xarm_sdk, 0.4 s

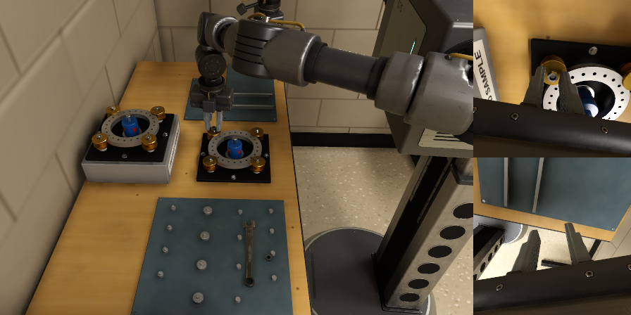R 410 -383 160, 0 1 -100, 50 -87 0, 36. L 546 -90 59, 1 0 -100, -100 8 0, 21. Base. Camera 399 752 727, 7 -73 -68, -100 -10 0
right.set_servo_cartesian([410.0, -382.9, 160.2, -179.8, -0.2, 29.8])
right.set_gripper_position(275)
left.set_servo_cartesian([545.9, -90.2, 59.0, -179.7, 0.1, -94.5])
left.set_gripper_position(163)
base.move(0.0, 0.0, 0.0)

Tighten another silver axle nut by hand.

right.set_servo_cartesian([409.4, -382.7, 159.4, -179.8, -0.1, 29.8])
left.set_servo_cartesian([545.4, -89.8, 57.6, -179.7, -0.1, -45.1])
